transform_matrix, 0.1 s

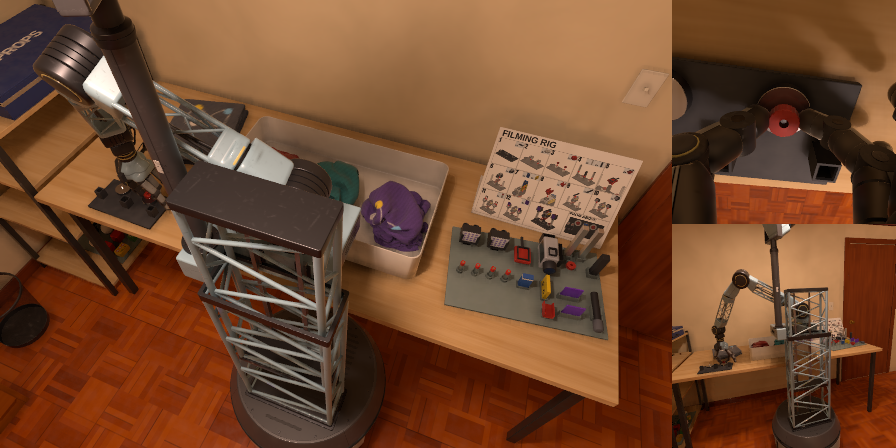R 197 657 48, 1 0 -100, 7 -100 0, 22, tips 0 -24 176, 30 95 177, 0 22 178, -30 95 176. Base. Camera -507 -310 1181, 57 22 -79, 36 -93 0
matrix: 0.998 0.067 0.013 0.197 0.067 -0.998 -0.003 0.657 0.012 0.004 -1.000 0.048; gripper: 0.022; thumb: 0.000 -0.024 0.176; index: 0.030 0.095 0.177; middle: 0.000 0.022 0.178; ring: -0.030 0.095 0.176
base: 0.000 0.000 0.000

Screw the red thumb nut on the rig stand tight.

matrix: 0.988 0.153 0.013 0.196 0.153 -0.988 -0.003 0.658 0.012 0.005 -1.000 0.048; thumb: 0.000 -0.025 0.176; middle: 0.000 0.023 0.178
